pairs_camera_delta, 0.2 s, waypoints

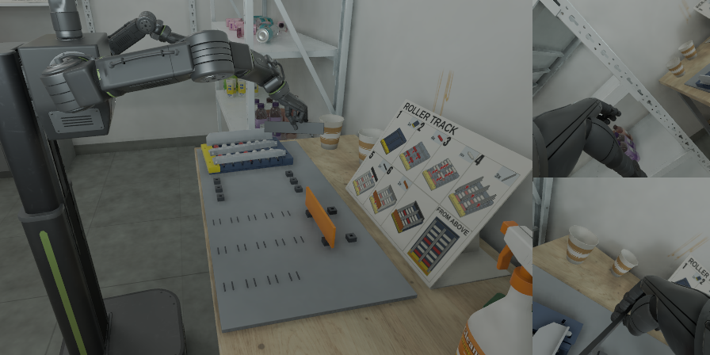R 89 -158 1151, -1 87 50, 100 -3 7, 0, tips -2 41 99, 17 32 100, 7 47 105, -8 36 47, -18 35 42. L -301 -469 1467, 30 80 52, -91 40 -9, 81, tips 13 10 103, 18 -89 104, 3 -90 105, -11 -90 102, -24 -88 86. Base. Camera 541, 0 -89 -46

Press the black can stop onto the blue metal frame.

R: position x=+17 y=+28 z=-52 rotation rx=+2.4 ry=+10.2 rz=+5.3 thumb thumb_x=+19 thumb_y=+26 thumb_z=-15 index index_x=-1 index_y=-7 index_z=-4 middle middle_x=-4 middle_y=-20 middle_z=-12 ring ring_x=+0 ring_y=+0 ring_z=+0 little little_x=+0 little_y=+0 little_z=+0 | L: position x=+0 y=+0 z=+0 rotation rx=+0.1 ry=+0.0 rz=+0.0 thumb thumb_x=+0 thumb_y=+0 thumb_z=+0 | base forward=+0 left=+0 turn_left=+0.0
